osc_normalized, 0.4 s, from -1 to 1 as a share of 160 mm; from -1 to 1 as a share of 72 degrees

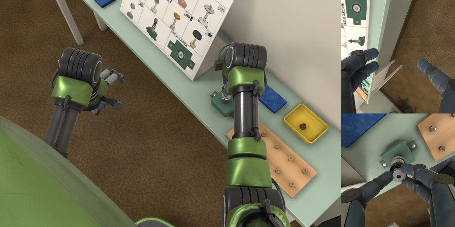R 579 24 1001, -1 0 -100, -77 -64 1, 11, tips 0 -16 145, 12 12 146, -12 12 145. L 393 299 1046, 57 7 -82, -82 10 -56, 60, tips 0 39 146, 12 -38 146, -12 -38 146. Base. Camera 71 -118 1867, 36 26 -89, 48 -88 -6

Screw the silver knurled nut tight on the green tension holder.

[-0.009, 0.000, 0.002, -0.004, 0.004, 0.444, 0.67, 0.000, -0.060, 0.011, 0.000, 0.053, 0.008, 0.000, 0.061, 0.010, 0.001, -0.002, 0.000, 0.000, 0.000, 0.000, 0.04, 0.000, 0.000, 0.000, 0.000, 0.000, 0.000, 0.000, 0.000, 0.000, 0.000, 0.000, 0.000]
